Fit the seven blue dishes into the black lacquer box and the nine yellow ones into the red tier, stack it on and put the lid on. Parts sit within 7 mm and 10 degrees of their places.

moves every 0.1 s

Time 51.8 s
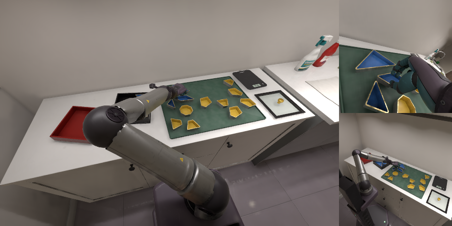C550 R513643407518594528552467579014t515532624i524561625m506562625r490540566l479539559e463564295

R505501500501503499500
hold
hold
hold
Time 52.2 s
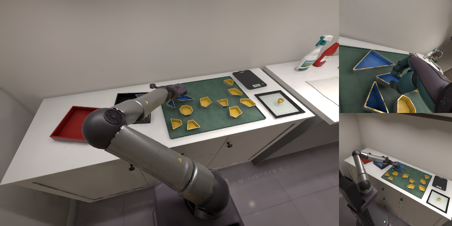C550 R514643407519594528553466578014t515532624i524561625m506562625r490540566l479539559e462566296

R502508499
R503515498
R504521497
R504521498
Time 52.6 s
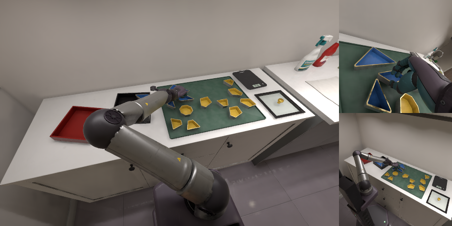C550 R514648407519594528553466578014t515532624i524561625m506562625r490540566l479539559e461568297

R502520498
R501517499
R501511499
hold
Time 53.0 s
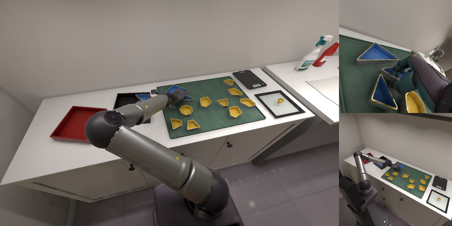C550 R514653407519594528553466578014t515532624i524561625m506562625r490540566l479539559e459572299

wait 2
R501500499
hold
Rt500503500i500496500m500496500
hold
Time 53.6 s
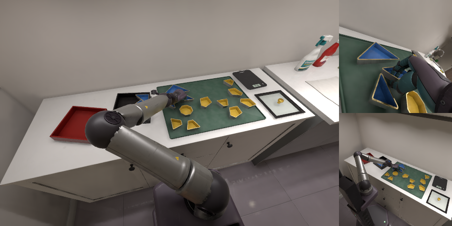C550 R514653407519594528553466578011t515533624i524560625m506560625r490540566l479539559e459572299

Rt500503500m500496500
Rt500503500i500496500m500495500
Ri500496500
Rt500503500i500496500m500495500
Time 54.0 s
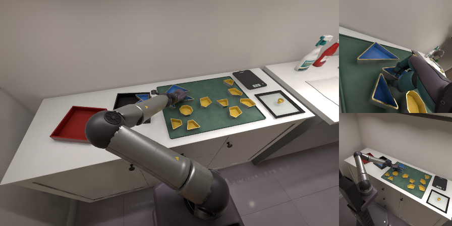C550 R514653407519594528553466578003t515537624i524555625m506555625r490540566l479539559e459572299

Rt500503500i500495500m500495500
Rt500503500m500499500
Rt500503499i499499499m500498498
Rt501511495i498496497m500494496r500501498l500501498
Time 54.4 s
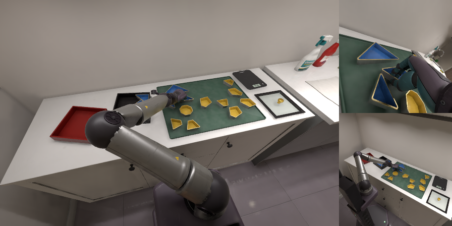C550 R514653407519594528553466578000t515538624i524553625m506553625r490540566l479539559e459572299

Rt502519492i497492496m499490495r500500497l501500497
Rt503521491i498490496m499490495
R501497499t502519492r500500497l501500497
R501488500r500500497
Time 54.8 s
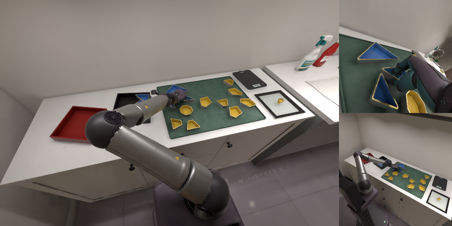C550 R514653407519594528553466578000t515540623i524552625m506552625r490540562l479539556e459572299

R500475500l500500498
R493460499m499490495r500500497l500500498
R482451498501501499500
R459456498501502499500r500501497l500501498e488503467
